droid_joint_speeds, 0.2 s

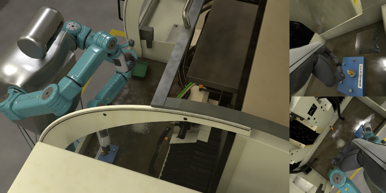R joints 132 4 -79 72 -66 87 -16, 457 120 471, 13 86 -50, 17 -52 -84, 0, tips 15 48 122, 23 49 125, 8 49 124. L joints 87 4 -96 102 45 -67 64, 417 -127 83, 0 0 -100, -73 68 0, 2, tips 18 -34 106, 18 -58 108, 6 -44 64. Torso joints 299. Base. Camera 964 -867 1666, -25 55 -79, 91 42 0

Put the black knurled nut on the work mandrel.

[0.00, -0.01, 0.00, -0.01, 0.00, 0.00, 0.00, 1.00, 0.000, 0.000, 0.000, 0.000, 0.000, 0.000, 0.000, 0.000, 0.000, -0.03, -0.25, -0.03, 0.05, -0.27, -0.79, 1.12, 1.00, 0.000, 0.000, 0.000, 0.000, 0.000, 0.000, 0.000, 0.000, 0.000, -0.001, 0.000, 0.000, 0.00]
